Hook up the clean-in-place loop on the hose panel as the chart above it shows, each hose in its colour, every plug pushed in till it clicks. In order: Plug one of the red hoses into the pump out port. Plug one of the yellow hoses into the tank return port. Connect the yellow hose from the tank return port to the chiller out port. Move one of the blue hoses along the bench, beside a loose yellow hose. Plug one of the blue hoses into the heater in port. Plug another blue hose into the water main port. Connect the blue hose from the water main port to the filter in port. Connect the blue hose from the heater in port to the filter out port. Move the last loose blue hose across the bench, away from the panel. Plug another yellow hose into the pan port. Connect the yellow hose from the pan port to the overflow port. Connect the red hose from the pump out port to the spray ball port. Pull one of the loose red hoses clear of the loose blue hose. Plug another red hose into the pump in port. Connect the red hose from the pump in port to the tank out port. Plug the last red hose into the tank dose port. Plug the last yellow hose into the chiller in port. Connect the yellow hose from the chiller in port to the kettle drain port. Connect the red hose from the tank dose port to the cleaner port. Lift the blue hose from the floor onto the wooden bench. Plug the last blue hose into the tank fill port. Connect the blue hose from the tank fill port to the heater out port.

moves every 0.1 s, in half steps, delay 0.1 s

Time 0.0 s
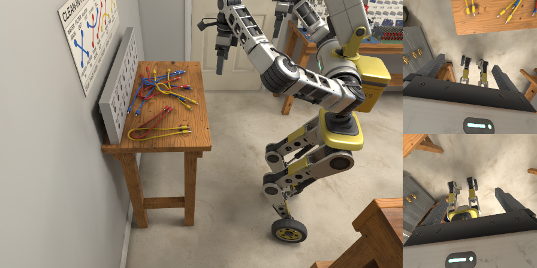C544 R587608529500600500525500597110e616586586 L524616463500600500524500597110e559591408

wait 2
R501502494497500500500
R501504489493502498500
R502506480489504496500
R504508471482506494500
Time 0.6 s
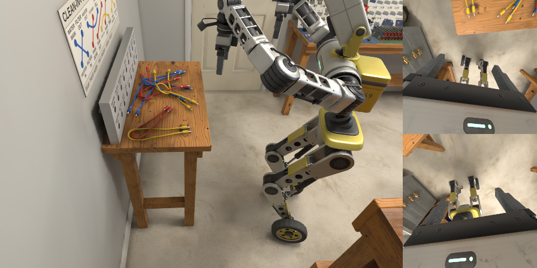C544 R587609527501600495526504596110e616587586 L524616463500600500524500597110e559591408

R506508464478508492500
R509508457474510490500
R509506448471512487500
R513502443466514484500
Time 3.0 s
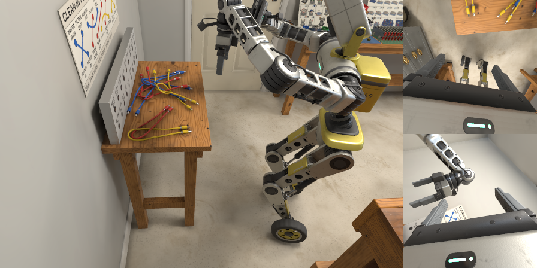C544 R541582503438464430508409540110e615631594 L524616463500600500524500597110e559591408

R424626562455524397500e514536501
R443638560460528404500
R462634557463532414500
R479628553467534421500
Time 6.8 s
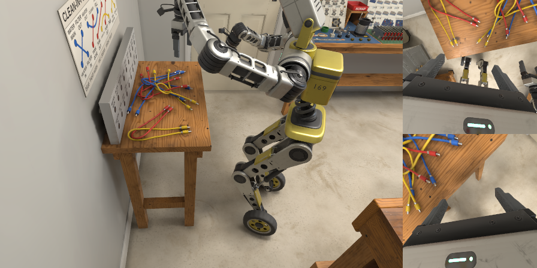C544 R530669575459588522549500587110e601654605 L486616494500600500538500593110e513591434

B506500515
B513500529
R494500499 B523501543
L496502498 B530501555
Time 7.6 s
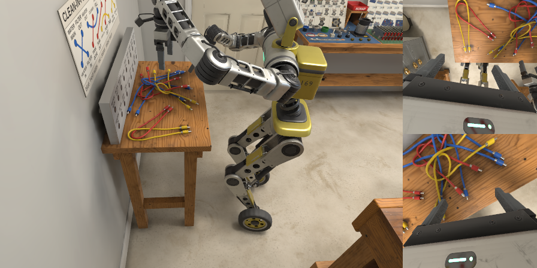C544 R488669553454588510522500598110e547654601 L469616462500600500510500600110e512591412

B536502569
B532502563
B528501554
B522501542
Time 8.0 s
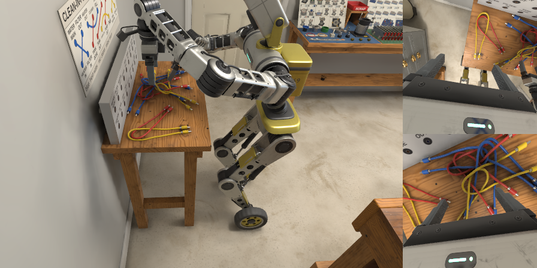C544 R464669531453588501503500600110e513654590 L462616439500600500491500600110e514591398

B515501528
L503498503 B507500514
R503498503
R501500504500500500500 L501498504
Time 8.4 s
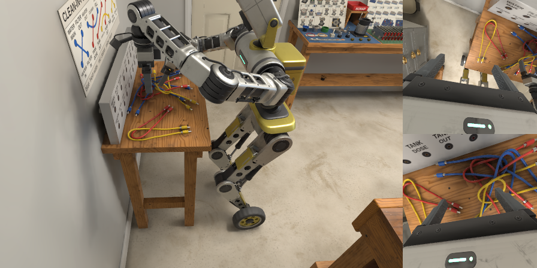C544 R458669525453588499498500600110e503654586 L461616432500600500485500599110e515591394

hold
hold
hold
hold
R483506524500510500491e505482519 L519514479500500503500e526498468
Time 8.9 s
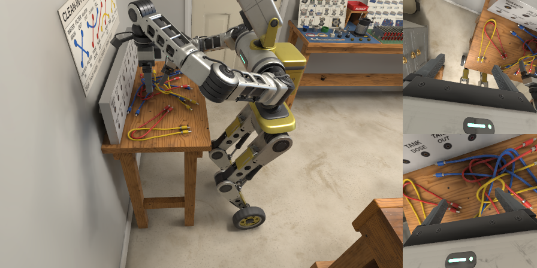C544 R458669525453588499498500600110e504654586 L462616433500600500486500599110e515591394

R464514550500522500476e512474534 L540528454499500506500e554494437
R443518573500532500500e515480531 L561540429499500508500e584500416
R432520587500538500484 L572550418499500508500e594520410
R429524597500540500500 L578556415499500508500e598540414
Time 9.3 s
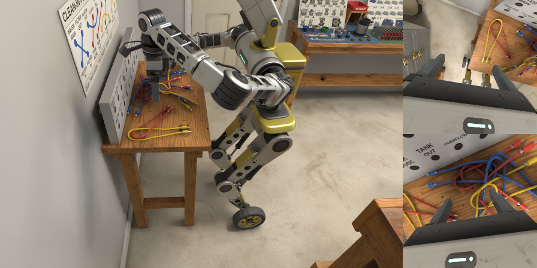C544 R449672537454588507515500599073e506650592 L471623421495600499485500599110e531593378

R430528601501542502485 L580554418499500508500
R431530606501542502500 L582554420499500508500
R431526608500542500485 L579554420499500508500
R434524609500540500500 L576556417498500507500
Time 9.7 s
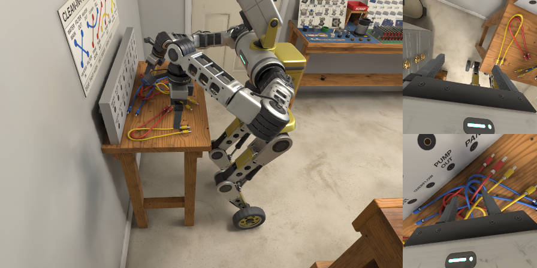C544 R434678559458588521545500589042e508649594 L488635404488599499486499599110e554605363

R438524600501538502492 L574554416498500507500
R448522579501532502500 L564546430498500507500
R462516552501524502500 L549534447498500507500
R479510528501512502500 L527518470
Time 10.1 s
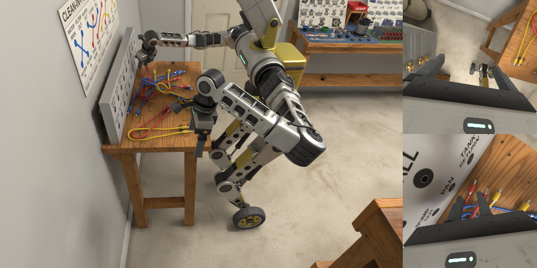C544 R422683578465589531566500575032e505649591 L503645387481598498486500599110e576618360

L510506490
R499500498500500500500
R500500497
R499506498500500500505
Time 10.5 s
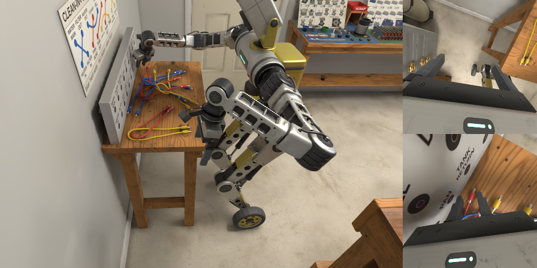C544 R421684580466588532569500572032e504649591 L505647385481598497486500599110e578618360

R502532499
R503560497
R502566496500500500497e509516498
R499558498
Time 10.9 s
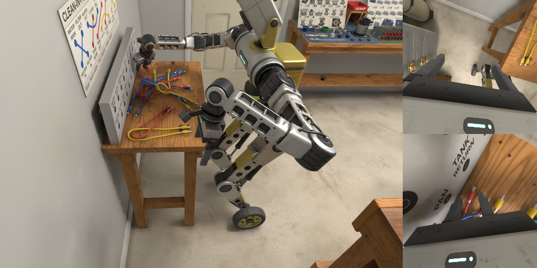C544 R421692580466588533569500572037e505652590 L505647385481598497486500599110e578618360

R499544498
R499532496
R498516494498500501500
R500506497
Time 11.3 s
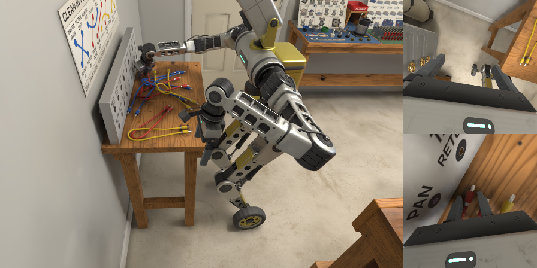C544 R420701580466588533569500572034e506654589 L505647385481598497486500599110e578618360

hold
hold
R500502497499500498466
hold
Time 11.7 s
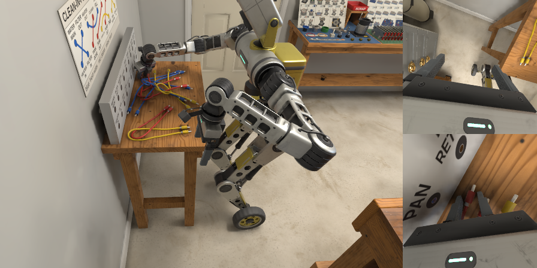C544 R420701580466588533569500572032e506654589 L505647385481598497486500599110e578618360

R500502500
hold
R501502502500500500500
hold
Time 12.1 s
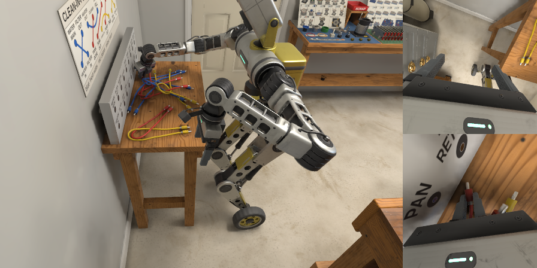C544 R420701579466588532569500572016e506654589 L505647385481598497486500599110e578618360

hold
hold
R506476495500498500500
R513450484500492500500
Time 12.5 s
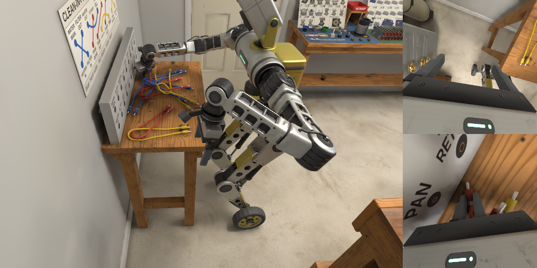C544 R421701579466588532569500572016e506654590 L505647385481598497486500599110e578618360

R516442463500472500500
R517454445500454500500
R516470435500442500500
R516480435500438500500
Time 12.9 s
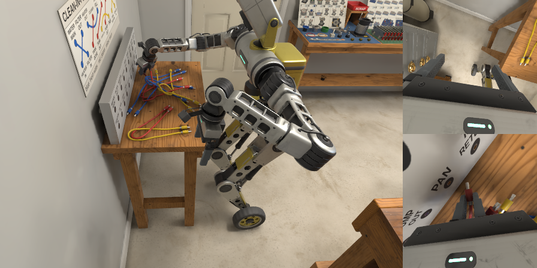C544 R424690571459588523550500587016e509651594 L505647385481598497486500599110e578618360

R518486434499438498500
R516488435499440498500
R508494444499448498500
R501500458499460498500
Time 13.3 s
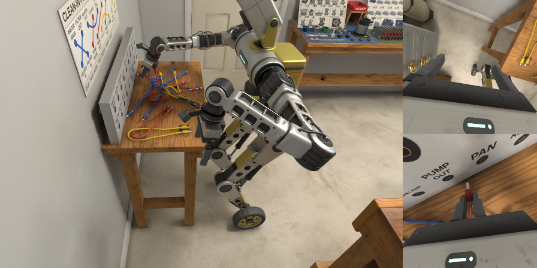C544 R427687557453588503507500600016e511650596 L505647385481598497486500599110e578618360

R493502475497478500500
R490502490
R490500500500500500500
R491498502
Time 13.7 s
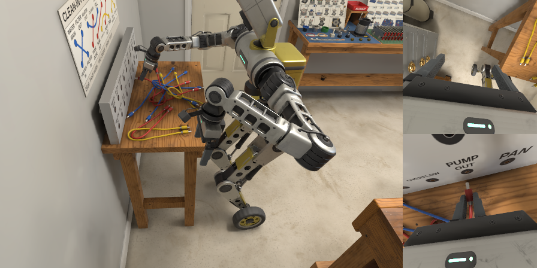C544 R426688552453588496493501600016e510651595 L505647385481598497486500599110e578618360

R493498501
R494498499
hold
hold
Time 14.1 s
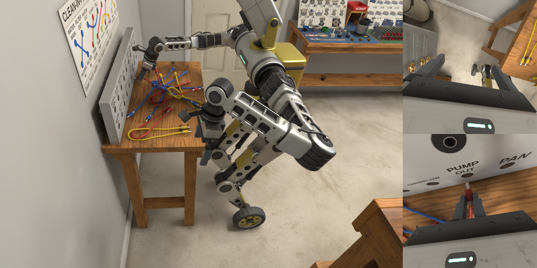C544 R424687552453588496493501600016e509651594 L505647385481598497486500599110e578618360

hold
hold
hold
R501500502
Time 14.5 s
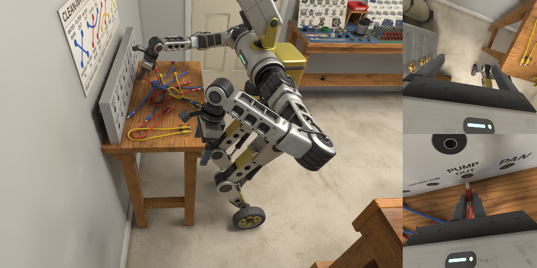C544 R424687552453588496493501600016e509651594 L505647385481598497486500599110e578618360

hold
hold
hold
hold
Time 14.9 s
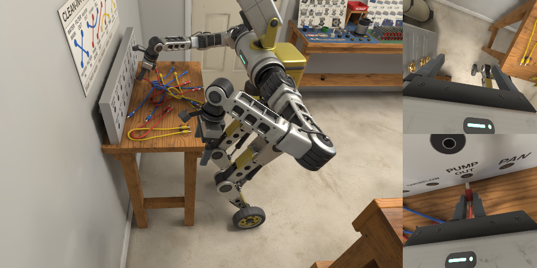C544 R424687553453588496493501600016e509651594 L505647385481598497486500599110e578618360

R497494503502500496500
R492490506
R493492504502500496500
R498498501500498497500
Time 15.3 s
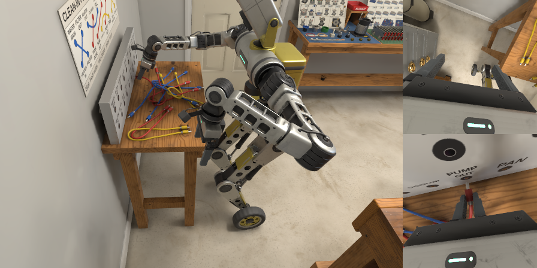C544 R423686554455589497494500600016e507650593 L505647385481598497486500599110e578618360

hold
R501498502500500500500
hold
hold
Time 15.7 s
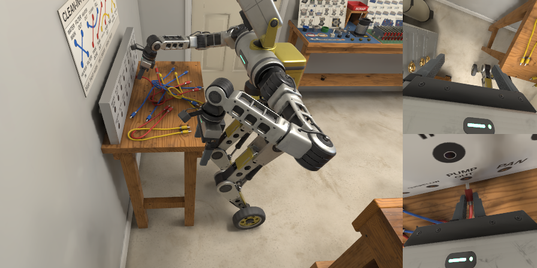C544 R423686553455589497493500600016e507650593 L505647385481598497486500599110e578618360

R500500500
hold
hold
hold
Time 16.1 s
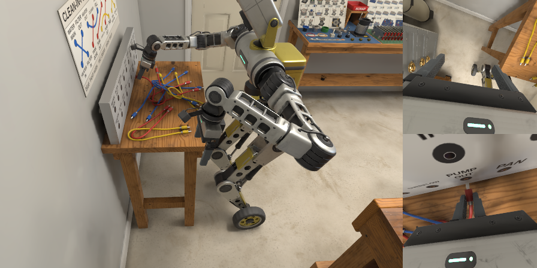C544 R423686554455589497493500600016e507650593 L505647385481598497486500599110e578618360

R497500500498500501500
R496500501
R494502502
R493500501
R492500499
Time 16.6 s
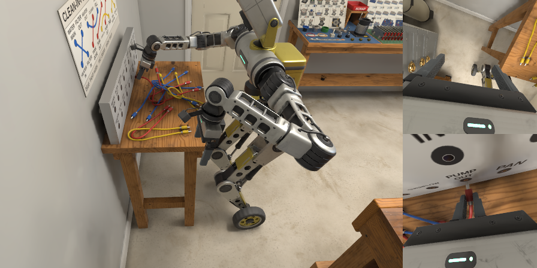C544 R422687554454589497493500600016e507650593 L505647385481598497486500599110e578618360

R489498499
R487498497
R486498499
R484500500501500502500e491492495
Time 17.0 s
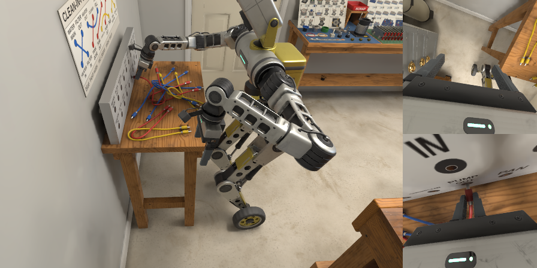C544 R420687553455589497493500600016e505650591 L505647385481598497486500599110e578618360

R482500500
R482500500
R480502501
R481502502
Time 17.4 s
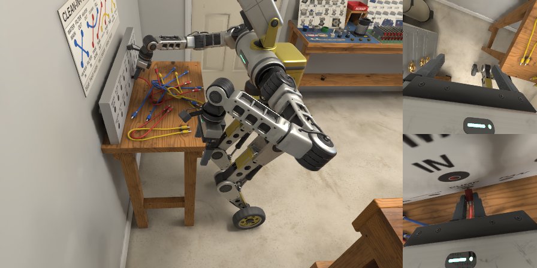C544 R418687553455589497493500600016e504649590 L505647385481598497486500599110e578618360

hold
hold
R496500501
R500500500
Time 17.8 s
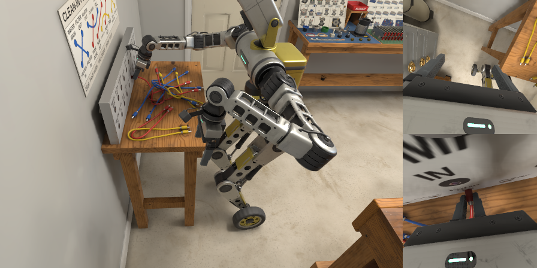C544 R417687553455589497493500600016e504649590 L505647385481598497486500599110e578618360

R501500502
hold
hold
hold
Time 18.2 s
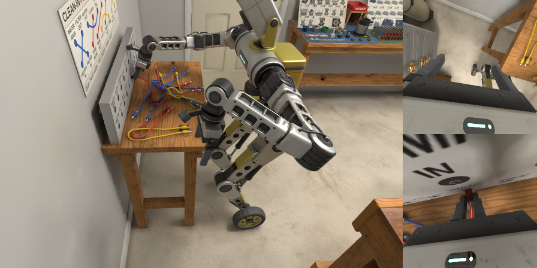C544 R417687553454589497493500600016e504649590 L505647385481598497486500599110e578618360

hold
hold
hold
R500500503500500500515
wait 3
R508486501
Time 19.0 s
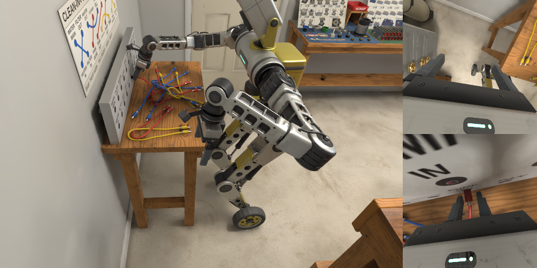C544 R417687554454589497493500600031e504649591 L505647385481598497486500599110e578618360

R521462503500502500500
R539454510500510503500
R558466520500524503500
R571482527500534503500
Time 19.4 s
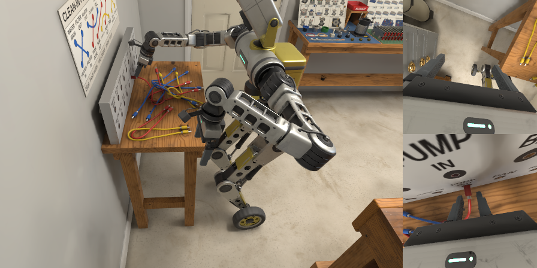C544 R423680555453588499499500600031e508647596 L505647385481598497486500599110e578618360

R578492532501540504500
R579496533501542504500
R578496532501542504500
R577494530501542504504
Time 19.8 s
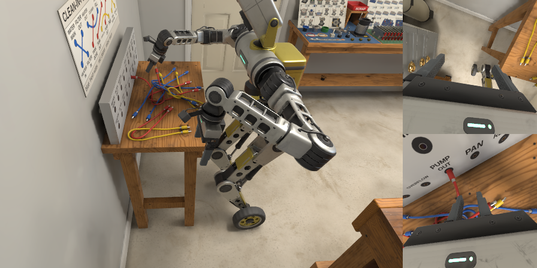C544 R440677562452586514528500596031e518645604 L505647385481598497486500599110e578618360

R577496530503542503500
R572498531501540502497
R563500529501536502500
R543500521501524502500
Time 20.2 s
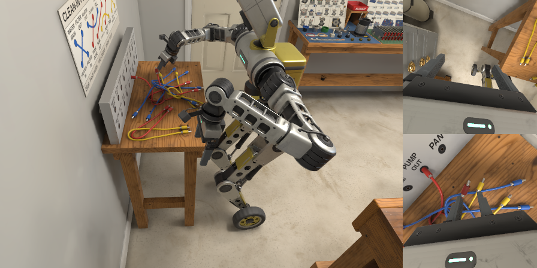C544 R456676568455585529554500584032e524642609 L505647385481598497486500599110e578618360

hold
R503500503500504500500
hold
R500500500
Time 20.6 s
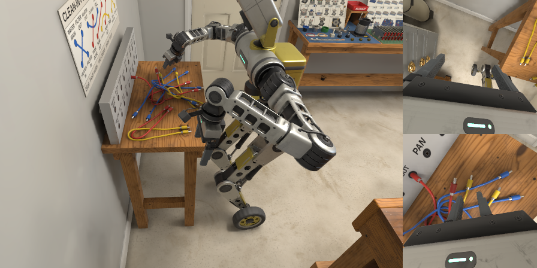C544 R460676570457584532561501579032e525641609 L505647385481598497486500599110e578618360

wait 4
R499500498
hold
hold
hold
R489522506503500500506
